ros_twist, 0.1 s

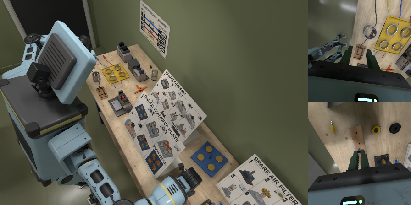R 305 -663 101, 1 0 -100, 97 -22 1, 8. L 401 325 172, 1 0 -100, 98 -21 1, 41. Base. Camera -39 -719 1170, 45 42 -79, 73 -68 6

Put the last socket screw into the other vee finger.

right_twist: {linear: {x: -0.013, y: 0.093, z: 0.216}, angular: {x: 0.00, y: 0.00, z: 0.00}}
right_gripper: {position: 0.000}
left_twist: {linear: {x: 0.000, y: 0.000, z: 0.000}, angular: {x: 0.00, y: 0.00, z: 0.00}}
left_gripper: {position: 0.041}
cmd_vel: {linear: {x: 0.000, y: 0.000}, angular: {z: 0.00}}
